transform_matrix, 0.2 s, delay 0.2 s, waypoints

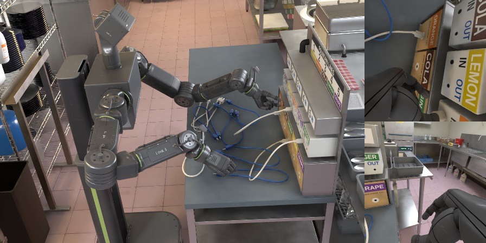R 469 -335 211, 37 44 -82, 77 -64 0, 18, tips 12 18 105, 13 60 105, 6 37 62, -8 34 55, -18 33 50. L 707 72 209, 89 -43 -18, -4 -45 89, 17, tips 13 -19 104, 13 -60 105, 5 -37 62, -8 -34 58, -18 -33 50. Base. Camera 411 -1484 1178, -6 83 -55, 100 2 -9
right matrix: 0.525 0.768 0.367 0.469 0.628 -0.640 0.443 -0.335 0.575 -0.003 -0.818 0.211; gripper: 0.018; thumb: 0.012 0.018 0.105; index: 0.013 0.060 0.105; middle: 0.006 0.037 0.062; ring: -0.008 0.034 0.055; little: -0.018 0.033 0.050
left matrix: 0.463 -0.036 0.885 0.707 0.782 -0.453 -0.428 0.072 0.416 0.891 -0.181 0.209; gripper: 0.017; thumb: 0.013 -0.019 0.104; index: 0.013 -0.060 0.105; middle: 0.005 -0.037 0.062; ring: -0.008 -0.034 0.058; little: -0.018 -0.033 0.050
base: 0.000 0.000 0.000

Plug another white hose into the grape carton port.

right matrix: 0.529 0.765 0.368 0.469 0.628 -0.644 0.437 -0.335 0.571 0.000 -0.821 0.211; gripper: 0.016; thumb: 0.013 0.019 0.104
left matrix: 0.569 -0.148 0.809 0.660 0.583 -0.621 -0.524 0.109 0.580 0.770 -0.267 0.221; index: 0.013 -0.059 0.105; ring: -0.008 -0.034 0.056; little: -0.018 -0.033 0.051
